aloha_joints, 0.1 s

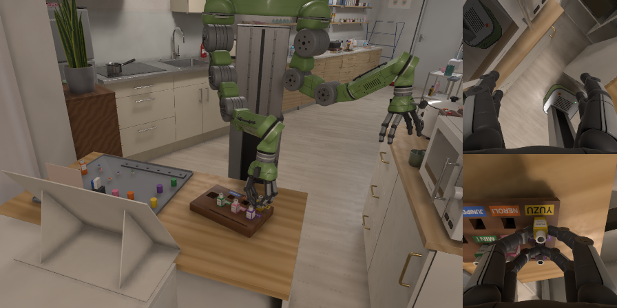R joints -24 26 19 57 133 118 104, 601 -5 69, 15 -8 -98, 52 85 1, 16, tips 19 -14 147, 18 18 146, -18 5 143, -18 -5 143. L joints 45 -17 85 59 66 -155 137, 391 510 253, 15 15 -98, 46 -89 -6, 126, tips 18 74 147, 18 -74 147, -18 -74 147, -18 74 147. Torso joints 808. Base. Camera 1491 -75 672, -90 -3 -43, -5 100 4
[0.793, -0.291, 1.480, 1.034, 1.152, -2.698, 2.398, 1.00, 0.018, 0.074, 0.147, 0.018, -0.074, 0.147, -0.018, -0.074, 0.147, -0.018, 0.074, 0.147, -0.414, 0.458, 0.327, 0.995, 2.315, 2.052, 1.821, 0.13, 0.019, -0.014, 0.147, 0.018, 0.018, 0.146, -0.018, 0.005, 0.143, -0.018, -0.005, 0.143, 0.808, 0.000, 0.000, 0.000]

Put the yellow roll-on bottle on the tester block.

[0.793, -0.291, 1.480, 1.034, 1.152, -2.698, 2.398, 1.00, 0.018, 0.074, 0.147, 0.018, -0.074, 0.147, -0.018, -0.074, 0.147, -0.018, 0.074, 0.147, -0.412, 0.455, 0.314, 0.996, 2.333, 2.023, 1.833, 0.01, 0.019, 0.001, 0.140, 0.018, -0.006, 0.136, -0.018, -0.008, 0.136, -0.018, 0.009, 0.136, 0.808, 0.000, 0.000, 0.000]
